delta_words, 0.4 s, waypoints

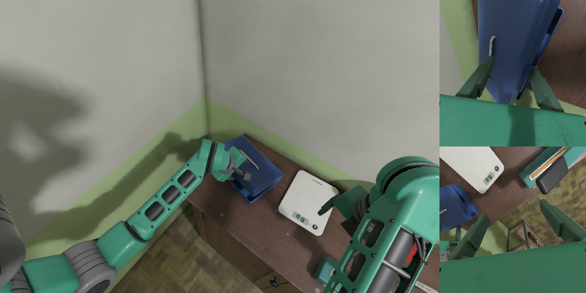R 287 532 130, 0 100 0, 46 0 -89, 104. L 73 696 391, 41 86 31, -68 51 -52, 70. Base. Camera 812, 0 81 58, 100 0 0

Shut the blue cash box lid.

R right 0 L left 2 down 15 near 1 tipnear 1 tipleft 1 close 1 B500500500
